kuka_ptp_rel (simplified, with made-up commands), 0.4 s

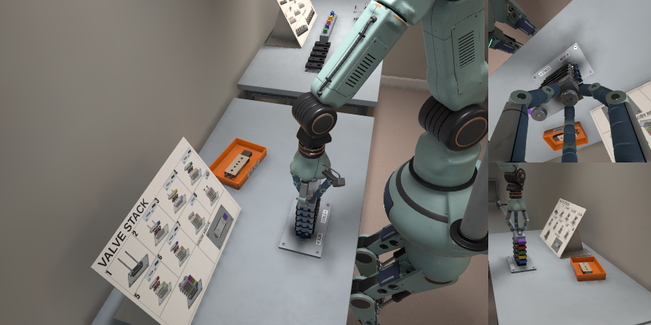R joints -34 8 128 -6 39 14, 285 199 181, -1 0 -100, 91 41 -1, 34, tips 0 -25 147, 22 12 146, -22 12 147. Torso joints 282. Base. Camera 208 827 887, 27 -68 -68, -95 -31 -6

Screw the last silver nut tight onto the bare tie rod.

PTP_REL {A1 -0.03, A2 -0.11, A3 -0.01, A4 -0.28, A5 0.06, A6 -50.55}
